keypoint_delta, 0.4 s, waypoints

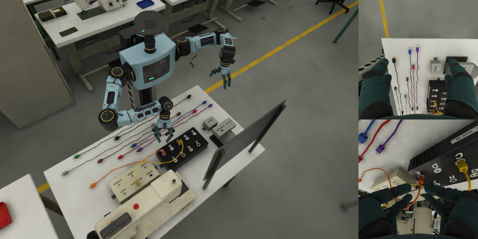R -29 1150 630, -4 86 -51, 99 8 6, 20, tips 19 -19 109, 19 18 108, -19 21 131, -19 -21 131. L 319 1030 1004, 0 100 0, 61 0 -79, 112, tips 19 66 131, 19 -66 131, -19 -66 131, -19 66 131. Base. Camera 1306, 5 83 56, 100 -6 0

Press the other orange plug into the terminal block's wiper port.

R435453449463493507456521540t500500500i500500501m500500500r500499500 L500499500 B500500500
